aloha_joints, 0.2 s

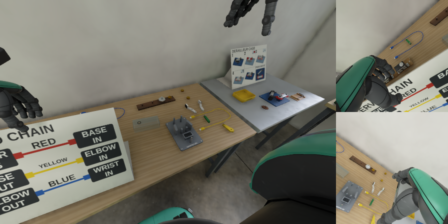R joints 25 113 19 110 111 -84 26, 380 -355 487, 0 0 -100, 100 0 0, 96, tips 15 -12 123, 21 106 124, 4 106 125, -13 107 122, -28 104 102. L joints 96 68 -74 120 78 -87 50, 451 224 284, -16 0 -99, -99 3 16, 49, tips 15 -15 124, 21 -79 125, 4 -79 125, -12 -79 122, -27 -82 109. Torso joints 293. Base. Camera 112 -32 532, 66 -29 -69, -38 -93 3
[1.670, 1.181, -1.288, 2.102, 1.353, -1.519, 0.879, 0.51, 0.015, -0.015, 0.124, 0.021, -0.079, 0.125, 0.004, -0.079, 0.125, -0.012, -0.079, 0.122, -0.027, -0.082, 0.109, 0.437, 1.966, 0.329, 1.917, 1.936, -1.466, 0.447, 1.00, 0.015, -0.012, 0.123, 0.021, 0.106, 0.124, 0.004, 0.106, 0.125, -0.013, 0.107, 0.122, -0.028, 0.104, 0.102, 0.293, 0.000, 0.000, 0.000]

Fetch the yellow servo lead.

[1.628, 1.208, -1.306, 2.136, 1.317, -1.477, 0.893, 0.39, 0.016, -0.029, 0.122, 0.021, -0.072, 0.124, 0.004, -0.076, 0.125, -0.012, -0.078, 0.122, -0.027, -0.079, 0.109, 0.437, 1.966, 0.329, 1.917, 1.936, -1.466, 0.447, 1.00, 0.015, -0.012, 0.123, 0.021, 0.106, 0.124, 0.004, 0.106, 0.125, -0.013, 0.107, 0.122, -0.028, 0.104, 0.102, 0.293, 0.000, 0.000, 0.000]
